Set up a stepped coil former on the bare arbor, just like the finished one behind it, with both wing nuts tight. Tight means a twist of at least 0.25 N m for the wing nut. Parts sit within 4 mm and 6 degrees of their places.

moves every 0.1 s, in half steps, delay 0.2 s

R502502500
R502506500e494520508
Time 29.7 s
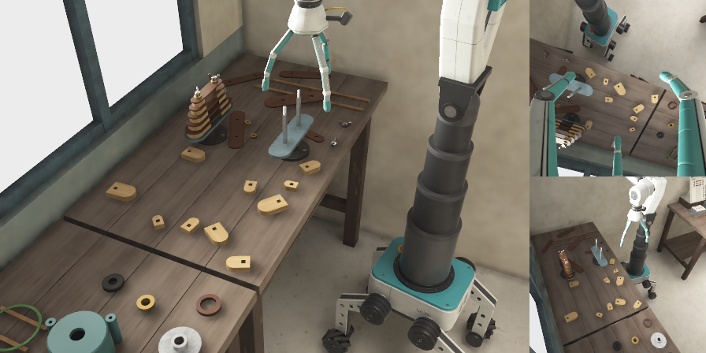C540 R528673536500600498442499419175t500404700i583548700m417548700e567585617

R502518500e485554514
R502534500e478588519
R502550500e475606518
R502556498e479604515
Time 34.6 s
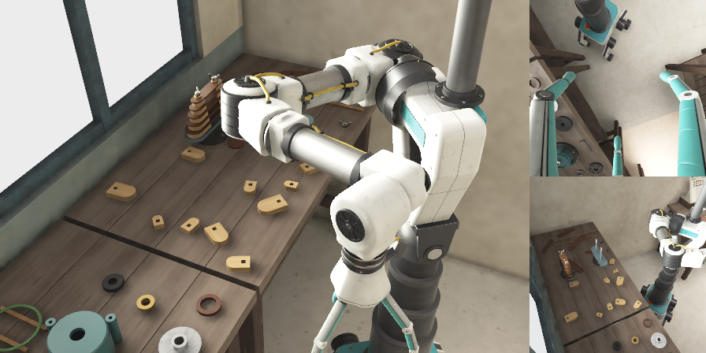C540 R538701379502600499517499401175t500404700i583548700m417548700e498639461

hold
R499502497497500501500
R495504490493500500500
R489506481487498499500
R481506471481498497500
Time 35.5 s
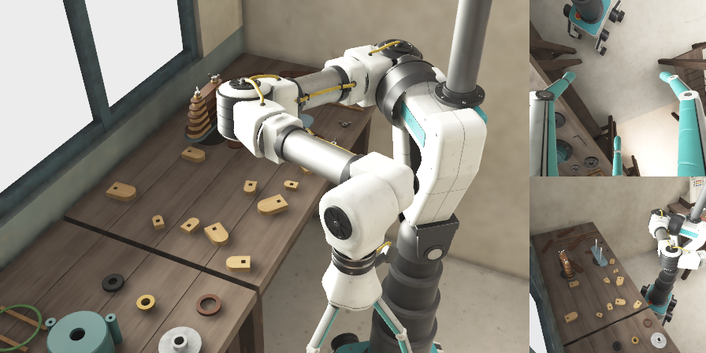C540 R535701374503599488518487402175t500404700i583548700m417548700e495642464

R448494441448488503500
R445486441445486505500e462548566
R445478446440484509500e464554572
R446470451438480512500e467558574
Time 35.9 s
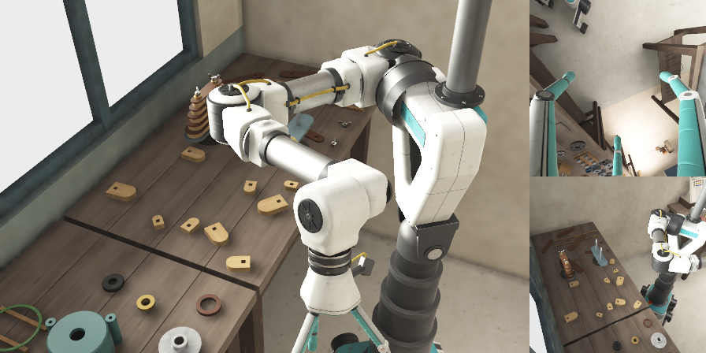C540 R527701361504593463523463410175t500404700i583548700m417548700e490649471

R451462462433476516500e470570580
R458454476429474521500e473578590
R471448493428472527500e479582596
R489442514427468532500e486586603
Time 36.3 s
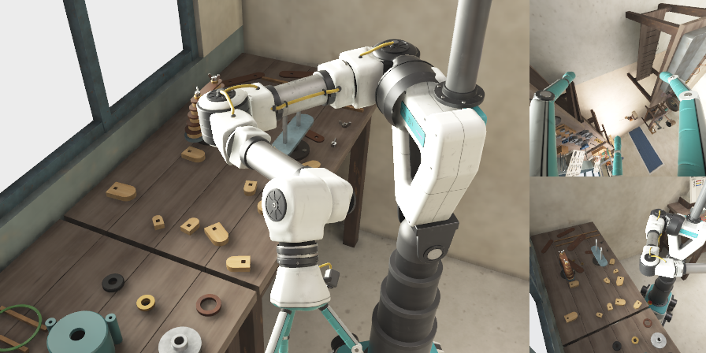C540 R517695350506573432536435433175t500404700i583548700m417548700e484659483

R508442536427464536500e493588607
R529440559428462542500e502588613
R549440583428462546500e508582617
R565436606429460552500e515568618
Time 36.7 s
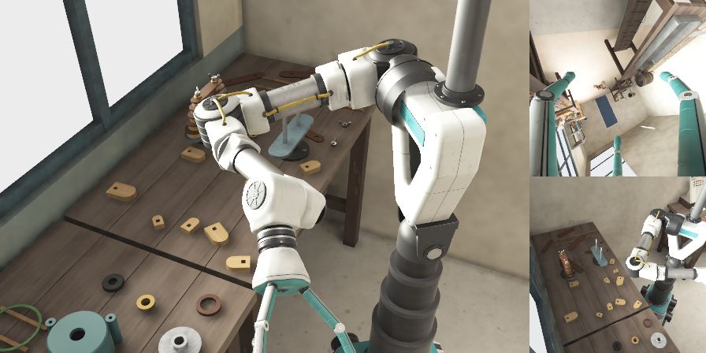C540 R513682349511538408558423475175t500404700i583548700m417548700e480673501

R578438626433458557500e519552623
R587438643436456563500e519528623
R590442657440456568500e519506623
R589456666445454574500e517482622
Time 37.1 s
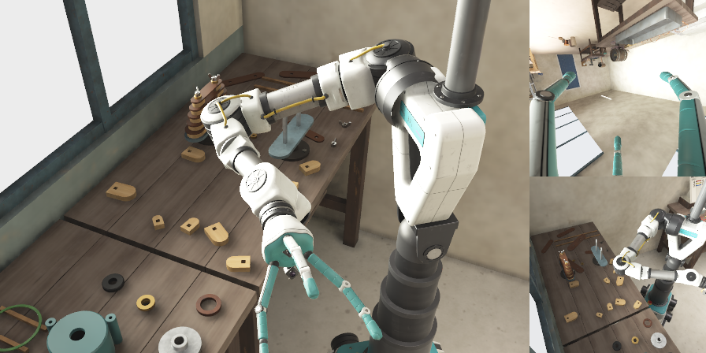C540 R523668366528503404580444522175t500404700i583548700m417548700e482686522

R585474671457454579500e518460621
R577494670467454586500e519442619
R565520670479456589500e524428615
R547548665490456591500e529422611
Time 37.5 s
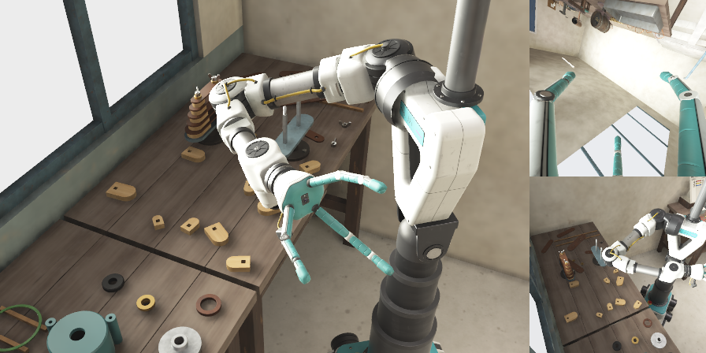C540 R540658396554490417583495555175t500404700i583548700m417548700e485684544

R527572662501458591500e536422604
R504588657513462591500e542424598
R481600652522468588500e550428593
R459602649532474584500e552434586
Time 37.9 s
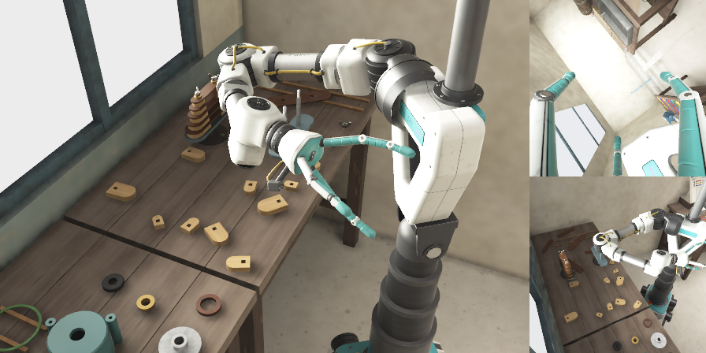C540 R550666428572518433556541572175t500404700i583548700m417548700e490672565

R440596649538480579500e558438580
R425586647543486575500e560444574
R417570644544492568500e562450566
R415554640544498561500e562460556
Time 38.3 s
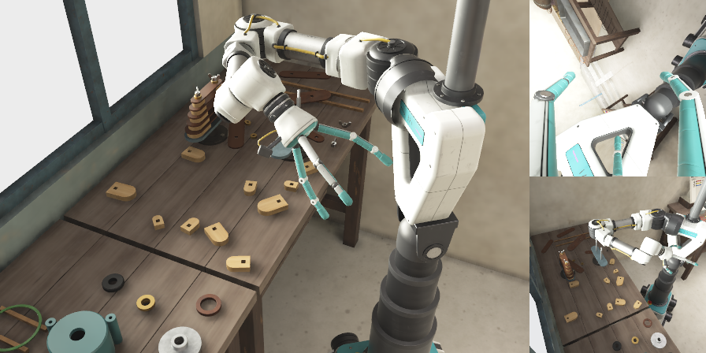C540 R543687457560563451519549585175t500404700i583548700m417548700e499660581

R417538634544502554500
R422524626544506547500
R431512615541508540500
R442502603537510535500
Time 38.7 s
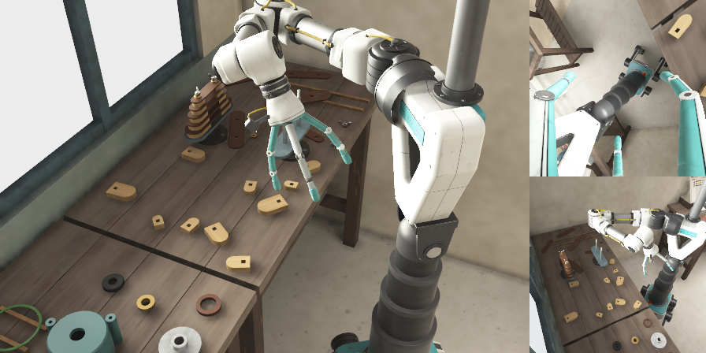C540 R525700485531591471501530595175t500404700i583548700m417548700e511653593

R453496589531510529500
R463494573525510523500
R473494557520508517500
R481494540513506513500
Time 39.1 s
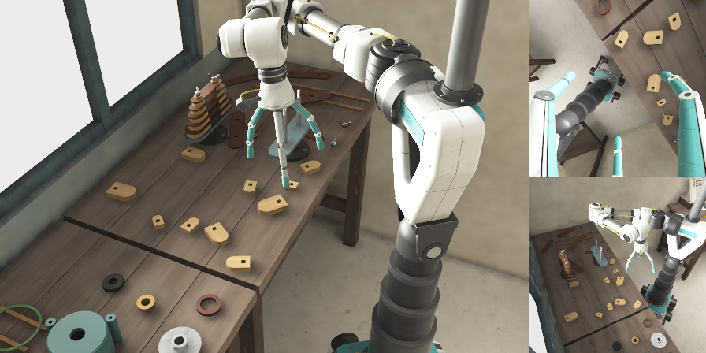C540 R512702506508599492502508600175t500404700i583548700m417548700e518650599

R490496522509504508500
hold
hold
hold
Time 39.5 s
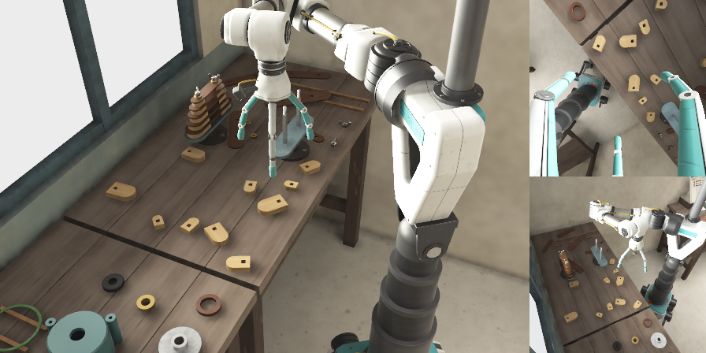C540 R507701516499600500506500600175t500404700i583548700m417548700e522649601

hold
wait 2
R505502496
hold
R505502496
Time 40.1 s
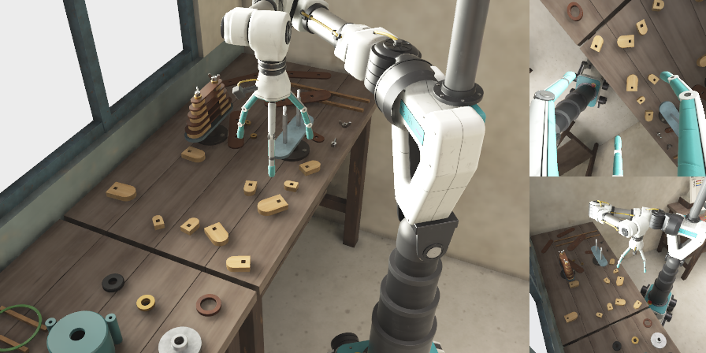C540 R506701516499600501507499600175t500404700i583548700m417548700e522649601

hold
hold
E494500
E474499
E443497
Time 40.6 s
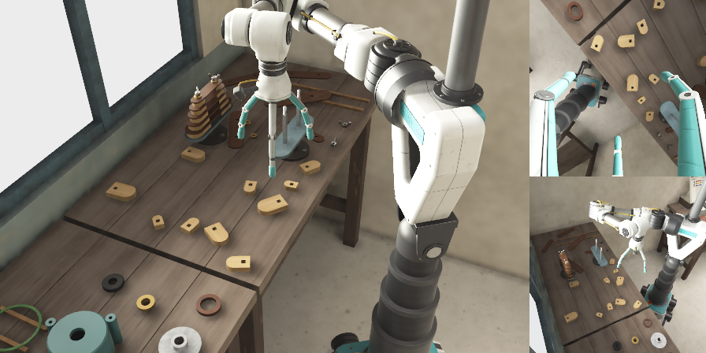C540 R507701516499600501507499600175t500404700i583548700m417548700e522649601

E409495
E382494
E365493
E361493
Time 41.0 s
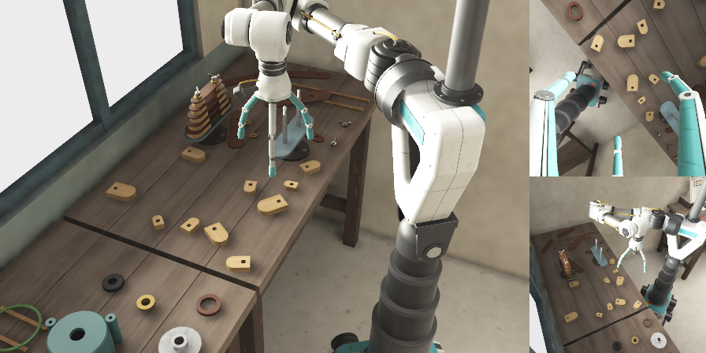C540 R507701516499600501507499600175t500404700i583548700m417548700e521649601

E371493
E393494
E427496
hold
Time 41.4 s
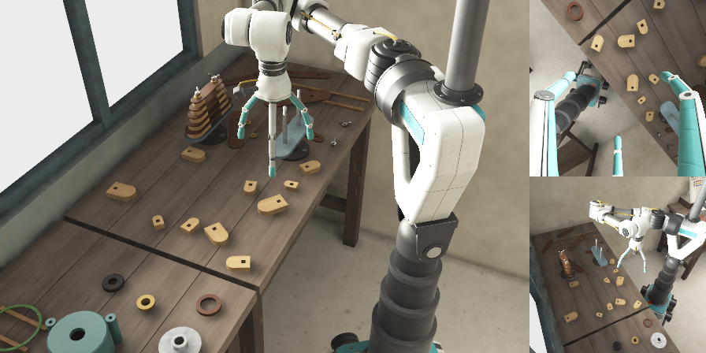C540 R507701516499600501507499600175t500404700i583548700m417548700e521649601

hold
hold
hold
hold
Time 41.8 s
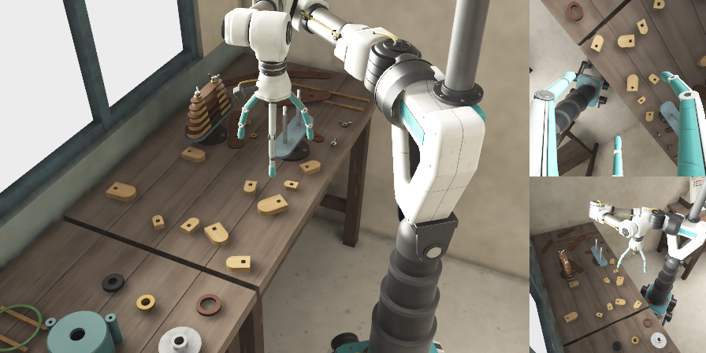C540 R507701516499600501507499600175t500404700i583548700m417548700e522649601

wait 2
R503510505
R502522517t500503500i498499500m502499500
R502550544t500508500i493496500m507496500
R501576571t500512500i490494500m510494500
R502598581t500511500i490494500m510494500
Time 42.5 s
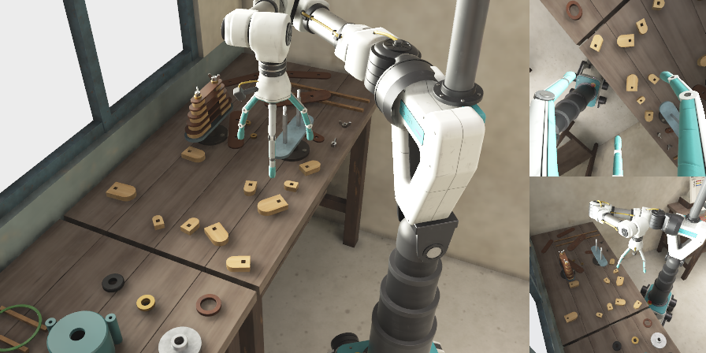C540 R507703517499600502506499600175t500405700i583548700m417548700e523649602

R502608577t500511500i490495500m510495500
R502610553501500502500t500511500i490495500m510495500
R501610529t500511500i491495500m509495500
R502608508t500511500i491494500m509494500
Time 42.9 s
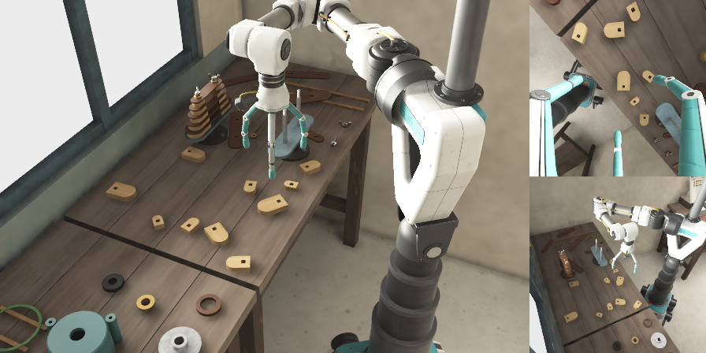C540 R506719530499600501507499600147t500420700i569540700m431540700e542654611

R502608499t500511500i491494500m509494500
R502604495t500511500i490494500m510494500
R502598495t500511500i490494500m510494500
R502574495t500511500i490494500m510494500
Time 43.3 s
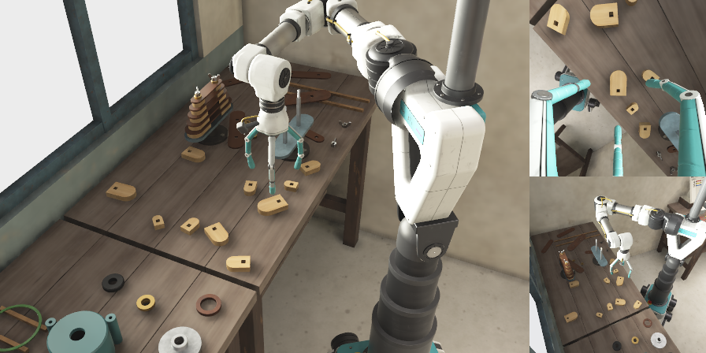C540 R506738534499600502507498600118t500435700i557533700m443533700e547656612

R501546497t500512500i490494500m510494500
R502520499t500510500i490495500m510495500
R502508499t500510498i487493498m513493498
Rt500501500i499500500m501499500
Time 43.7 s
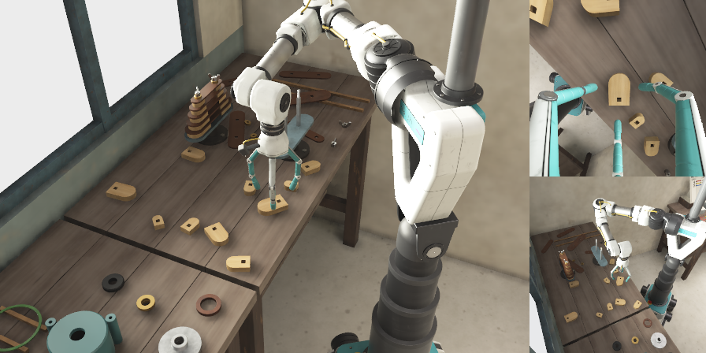C540 R506752533499600502507498600087t500451700i544525700m456525700e544658611

Rt500499500i501500500m499500500
Rt500498501
hold
hold
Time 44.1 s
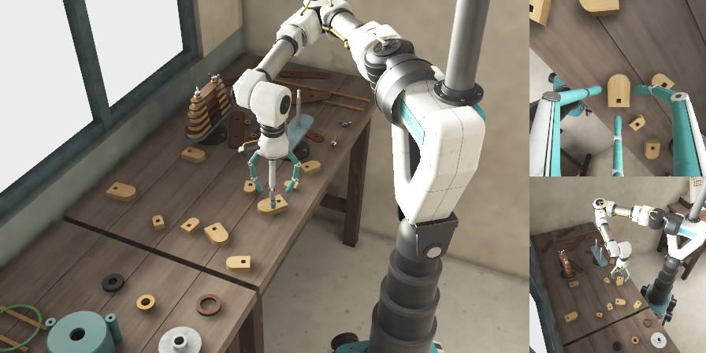C540 R506753534499600502507499600074t500457699i537522699m463521699e544659611

R504516498
R502532499
R503542501
R500540500
R502532499
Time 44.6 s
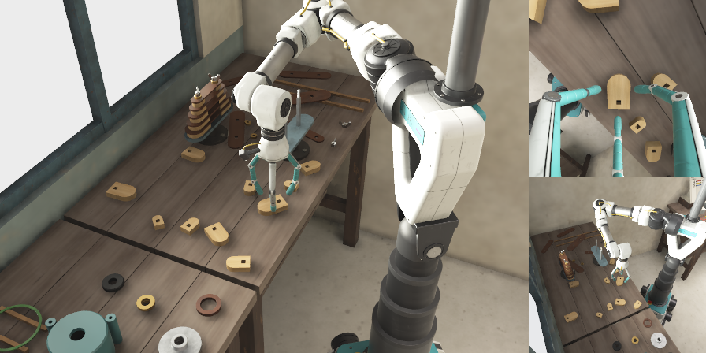C540 R506757534499600502507498600074t500457700i538521699m463521699e543659611

R502524499
hold
R502506499
hold
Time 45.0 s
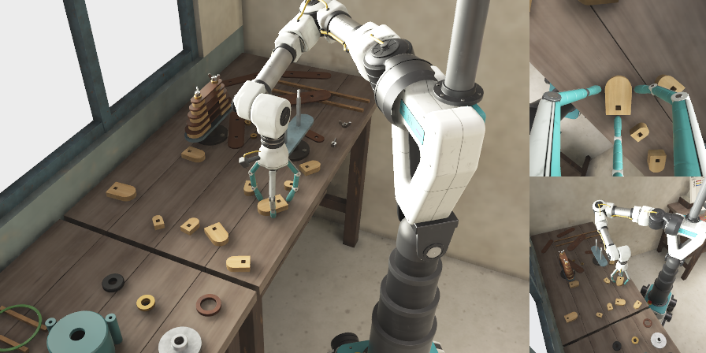C540 R506762534499600502507498600074t500457700i538521699m463521699e542661610

Rt500503500i498499500m502499500
Rt500509500i493496500m507496500
Rt500512500i490494500m510494500
Rt500512500i490494500m510494500
Rt500502500i498499500m502499500
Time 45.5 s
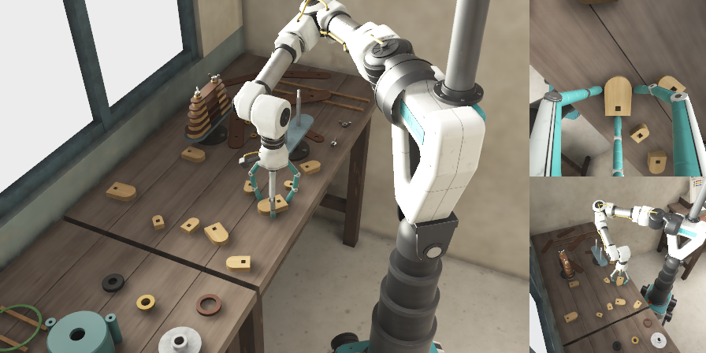C540 R506762534499600502507499600067t500461700i535520699m465520699e542661610

Rt500504498i494496498m505497498
hold
Rt500507498i491494498m507496498
Rt500507499i493493499m505498500
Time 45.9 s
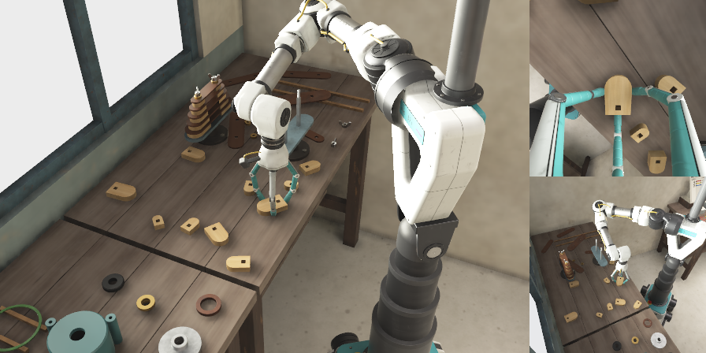C540 R506762534499600502507499600054t500467699i530518699m471516699e542661610

R504492498
R504484498
R502474499
R502468499
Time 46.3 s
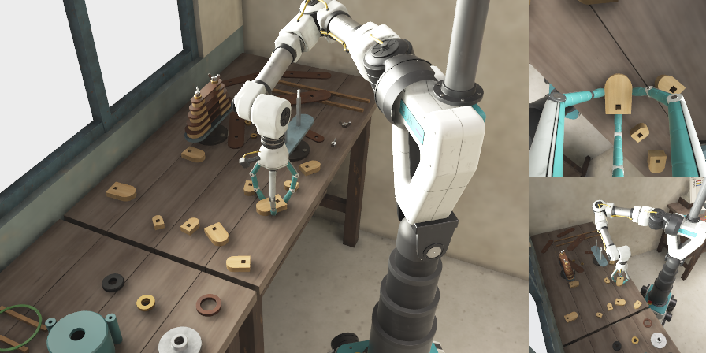C540 R506762534499600502507499600053t500467699i530518700m473516699e542661610

R501460497
R501458497
R504468498i493492498m503497499
hold
